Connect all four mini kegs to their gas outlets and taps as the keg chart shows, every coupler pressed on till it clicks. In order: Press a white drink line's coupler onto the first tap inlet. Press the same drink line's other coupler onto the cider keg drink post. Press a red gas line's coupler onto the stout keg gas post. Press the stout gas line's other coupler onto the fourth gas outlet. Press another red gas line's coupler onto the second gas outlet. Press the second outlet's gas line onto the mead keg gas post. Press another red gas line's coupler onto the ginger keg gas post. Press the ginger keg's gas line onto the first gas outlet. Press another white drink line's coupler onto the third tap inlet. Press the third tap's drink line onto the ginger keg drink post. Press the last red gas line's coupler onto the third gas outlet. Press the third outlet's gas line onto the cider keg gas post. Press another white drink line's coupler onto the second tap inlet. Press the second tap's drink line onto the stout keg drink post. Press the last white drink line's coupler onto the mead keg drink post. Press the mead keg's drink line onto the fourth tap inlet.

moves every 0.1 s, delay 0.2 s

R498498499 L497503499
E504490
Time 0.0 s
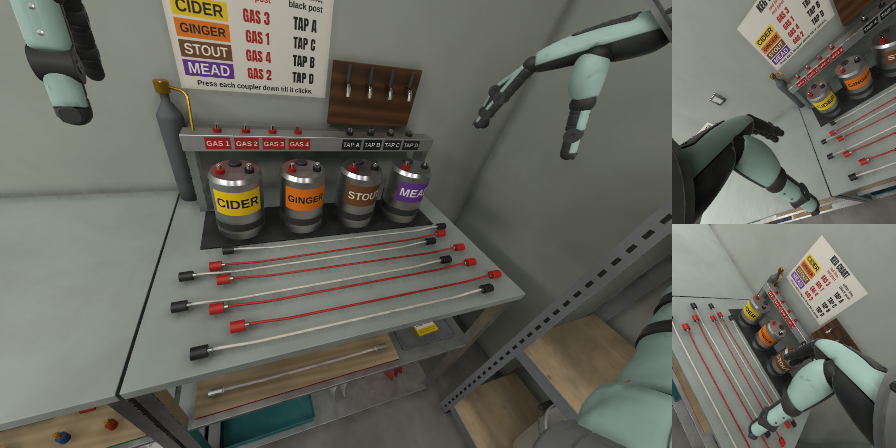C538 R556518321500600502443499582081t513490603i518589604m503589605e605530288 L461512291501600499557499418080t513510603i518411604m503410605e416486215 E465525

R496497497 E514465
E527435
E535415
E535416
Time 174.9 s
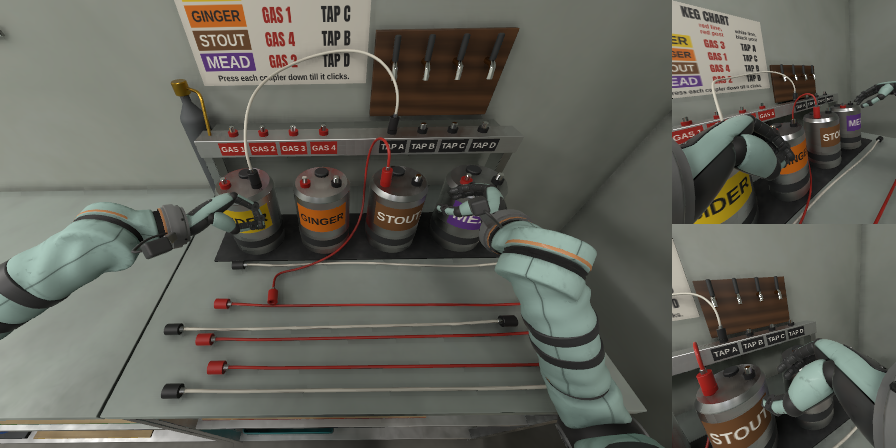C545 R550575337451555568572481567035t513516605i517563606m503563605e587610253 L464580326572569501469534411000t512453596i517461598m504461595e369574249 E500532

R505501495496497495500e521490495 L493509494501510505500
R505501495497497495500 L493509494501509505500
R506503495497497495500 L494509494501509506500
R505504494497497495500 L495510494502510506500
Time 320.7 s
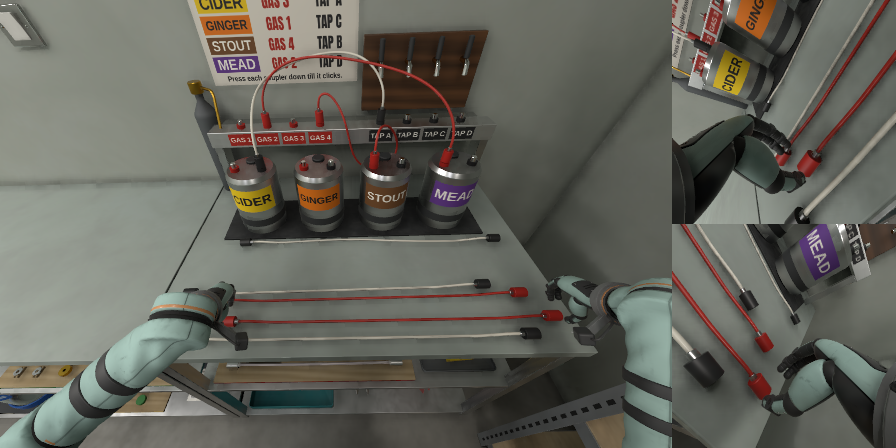C544 R611623310527596501498500600034t513516605i517563605m503563605e584620229 L435623311474597499501499400034t512484604i518437605m503437606e384610246 E500532

R497513500499501500500t500505499i500497500m500499500 L497518500t500496499i500503499m500502499
R497514500t499500500i500499500 L496518499t500500501i500500499m500501500
R497512500 L496516499t500501500i500499500
R497509500t500498500 L497513499
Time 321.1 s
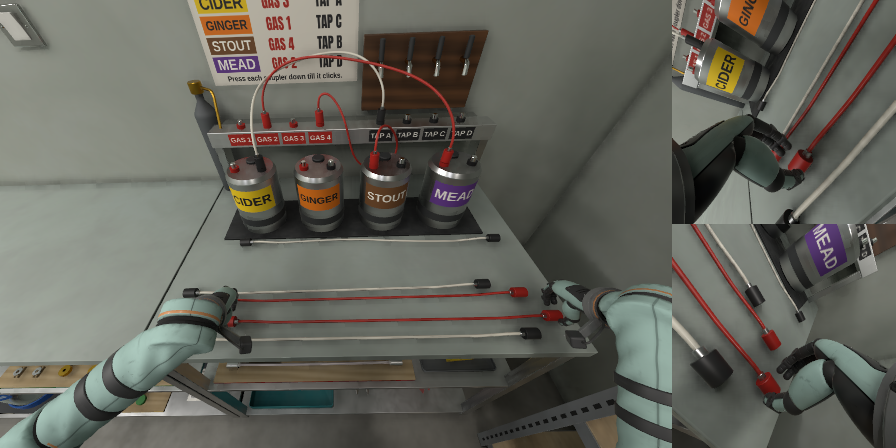C544 R610628310526596500499500600028t513520604i517560605m503561605e582622227 L436629311474597498502499400028t513481604i518441605m503440605e383609244 E500532

R498506500t500499500 L498509499
L498506500499499499500
L497505500
hold
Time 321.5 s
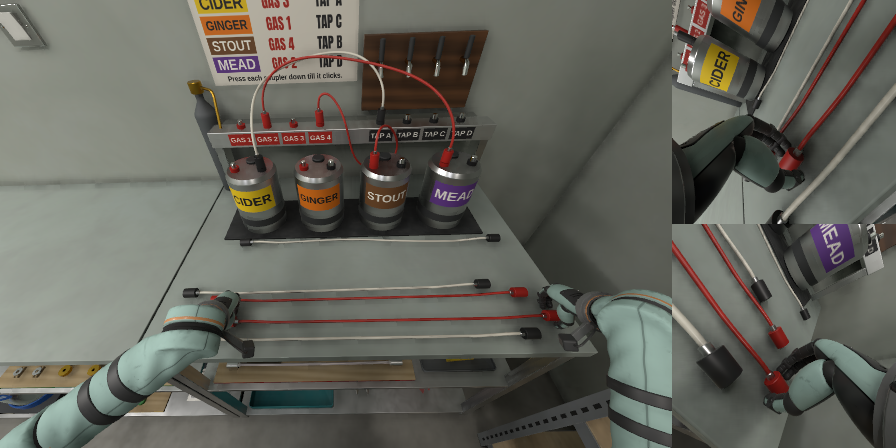C544 R611631310527596500499500600030t513518604i517560605m503561605e581622226 L436631310475597498502498400030t513482604i518439605m503440605e383609244 E500532

R497500499
hold
L497504500500500500500
Rt500502500i500498500m500498500 Lt500498500i500503500m500503500
Rt500505500i500495500m500496500 L496505500t500496500i500505500m500505500
R497500499m500496500 Lm500505500
Rt500504500i500495500m500496500 L496504499t500496500i500505500m500506500
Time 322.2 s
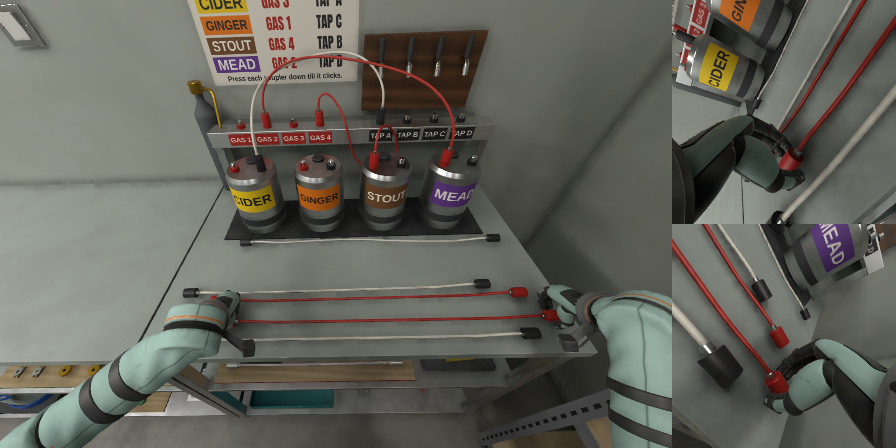C544 R610631310527596500499500600026t513520604i517558605m503559605e581622226 L436631310474597498502498400026t513481604i518441605m503442605e382609244 E500532

Rt500504500i500495500m500496500 L496504499t500497500i500505500m500506500
R497500500t500499500i501500500m500496500 Lt500497500i500505500m500506499
Rt500501500i500499500m500501500 Lt500500501i500501500m500501499
Rt501507498i500495498m500499499 Lt500493499i500503499m500502499
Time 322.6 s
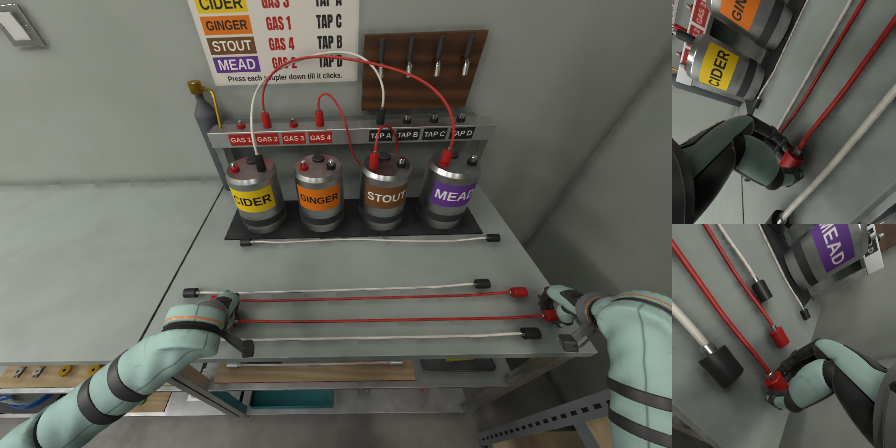C544 R610631310527596500499500600021t513522605i518555606m503555605e581622226 L436631310474597498502498400019t513479604i518446606m503447606e382609244 E500532

Rt501514496i499491497m500497499 Lt501486496i500506497m500504498
Rt502517495i499489497m500495499 Lt501482495i499509497m500506498
Rm500495498 Lt501484495
Ri500489497 Lt501484495i499511497m501507497
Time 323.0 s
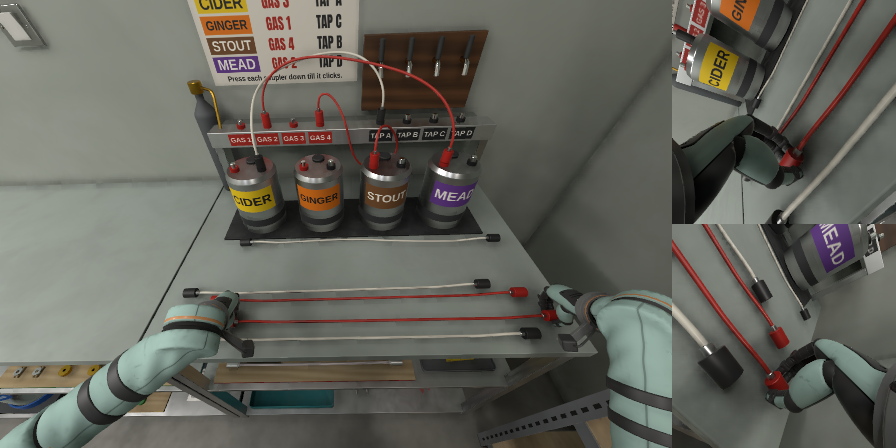C544 R610631310527596500499500600018t513524604i517554605m503555605e581622226 L436631310474597498502498400017t513477604i518447605m503447605e382609244 E500532

Rt501515495
hold
hold
R495495499500500500500 L497499500500499499500
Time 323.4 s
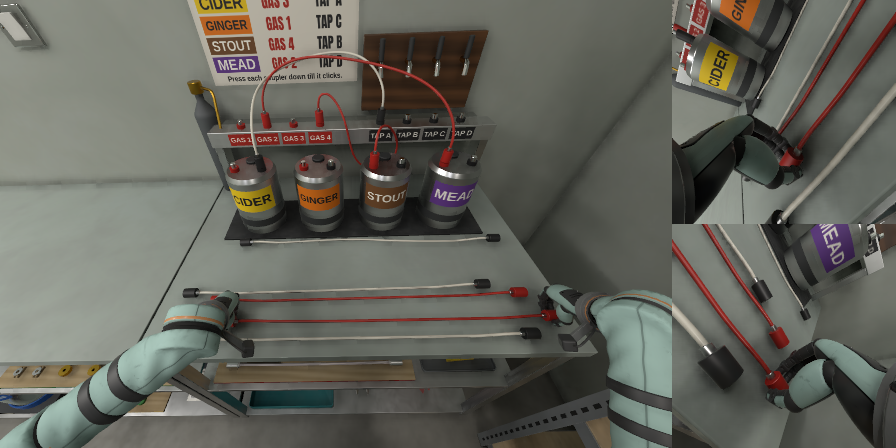C544 R610631310527596500499500600018t513524604i518554605m503555605e581622226 L436631310474597498502498400017t513477604i517447605m504447605e382609244 E500532

R492489499501501501500 L498493500501498498500
R489483500502502503500 L498485499501498497500e529515516
R487478500502502504500e505497509 L498480499502497496500
R486475501502503504500 L498479501503496494500
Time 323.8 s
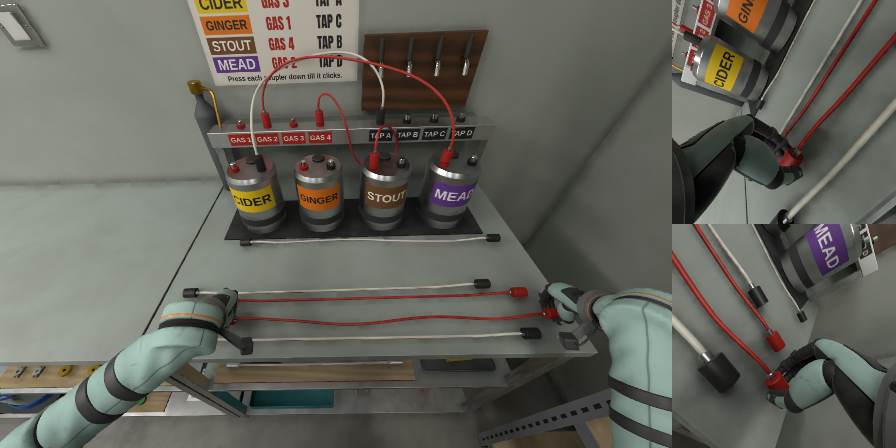C544 R608627310524597501501498600018t512524604i518554605m503555605e581622228 L436626310477597499503499400017t513477604i517447605m504448605e383610244 E500532

R486475501503504505500 L498480502503495493500
R486475501504504507500 L497482502504494493500
R486475502504505508500 L496484503505494492500
R486476503504506509500 L494486506505494491500
